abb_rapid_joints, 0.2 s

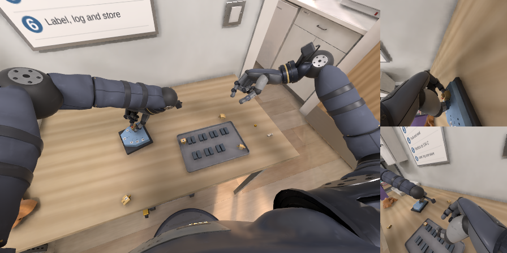R joints 11 60 5 108 111 -74 14, 440 -271 200, -29 72 -63, 93 38 1, 11, tips 15 28 124, 15 66 126, 7 44 74, -10 40 66, -21 39 60. L joints 93 1 -122 79 71 -104 93, 530 114 45, -31 57 -76, -88 -47 0, 8, tips 15 -31 124, 15 -62 125, 7 -44 67, -10 -42 59, -22 -40 54. Torso joints 730. Base. Camera 120 -19 551, 56 -15 -81, -26 -97 0
T_ROB_R: MoveAbsJ [11.1,60.0,5.0,108.0,111.5,-74.4,13.7], vmax, fine, tool0;
T_ROB_R: g_MoveTo 11.3;
T_ROB_R: Set_thumb [15.4,28.4,124.1];
T_ROB_R: Set_index [15.1,65.7,125.7];
T_ROB_R: Set_middle [6.6,43.7,74.0];
T_ROB_R: Set_ring [-9.6,39.9,65.8];
T_ROB_R: Set_little [-21.5,39.3,59.9];
T_ROB_L: MoveAbsJ [93.4,1.3,-122.4,79.4,71.2,-103.5,93.1], vmax, fine, tool0;
T_ROB_L: g_MoveTo 7.5;
T_ROB_L: Set_thumb [14.7,-30.6,124.1];
T_ROB_L: Set_index [15.4,-62.1,124.9];
T_ROB_L: Set_middle [6.8,-44.2,66.8];
T_ROB_L: Set_ring [-9.7,-41.8,59.2];
T_ROB_L: Set_little [-22.2,-40.4,53.6];
Set_torso [729.8];
Set_base [0.0,0.0,0.0];

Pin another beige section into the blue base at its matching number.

T_ROB_R: MoveAbsJ [11.2,60.0,4.9,107.9,111.5,-74.5,13.7], vmax, fine, tool0;
T_ROB_R: g_MoveTo 11.0;
T_ROB_R: Set_thumb [15.2,29.1,124.1];
T_ROB_R: Set_index [15.0,65.5,125.7];
T_ROB_R: Set_middle [6.5,43.8,74.1];
T_ROB_R: Set_ring [-9.6,39.8,65.8];
T_ROB_R: Set_little [-21.3,39.4,59.9];
T_ROB_L: MoveAbsJ [93.3,1.3,-122.4,79.4,71.2,-103.4,93.0], vmax, fine, tool0;
T_ROB_L: g_MoveTo 12.3;
T_ROB_L: Set_thumb [15.7,-27.9,124.1];
T_ROB_L: Set_index [15.6,-66.4,125.2];
T_ROB_L: Set_middle [6.8,-44.2,66.9];
T_ROB_L: Set_ring [-9.8,-41.3,59.1];
T_ROB_L: Set_little [-22.0,-40.4,53.6];
